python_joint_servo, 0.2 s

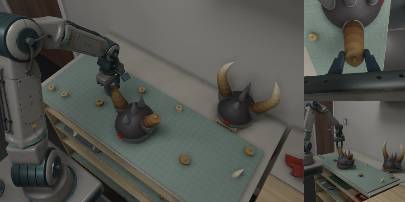R joints -36 21 -29 119 15 43 87, 475 84 202, 1 1 -100, -100 0 -1, 42. Torso joints 559. Base. Camera 9 -441 1042, 49 34 -80, 59 -80 2
arm.servo_j([-0.624, 0.360, -0.504, 2.078, 0.269, 0.752, 1.524])
arm.gripper.move(0.042)
torso.move(0.559)
base.move(0.000, 0.000, 0.000)

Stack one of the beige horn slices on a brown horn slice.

arm.servo_j([-0.621, 0.361, -0.504, 2.077, 0.270, 0.752, 1.521])
arm.gripper.move(0.060)
